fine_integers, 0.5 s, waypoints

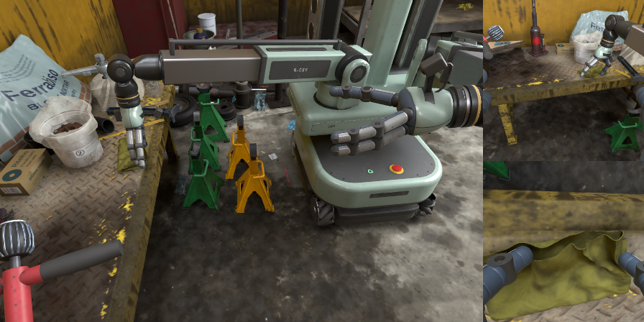R 229 -820 470, 13 -3 -99, 99 10 13, 93, tips 0 -36 144, 12 89 139, -12 58 147. L 540 -370 759, -27 -95 -18, -96 28 0, 126, tips 0 75 145, 12 -74 147, -12 -74 147. Camera 916 -546 1024, -73 3 -68, 8 100 -4
22898,-81956,47049,20303,22374,937,9253,0,-3606,14367,1151,8908,13918,-1151,5807,14669,54022,-36975,75945,11084,-14749,9276,12610,0,7511,14546,1151,-7407,14654,-1152,-7407,14654

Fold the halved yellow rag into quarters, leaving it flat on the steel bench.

22955,-81950,46653,20712,23053,-30,9335,0,-3685,14335,1151,8941,13898,-1151,5768,14674,54026,-36996,75931,11086,-14750,9275,12610,0,7516,14544,1151,-7410,14652,-1152,-7409,14652
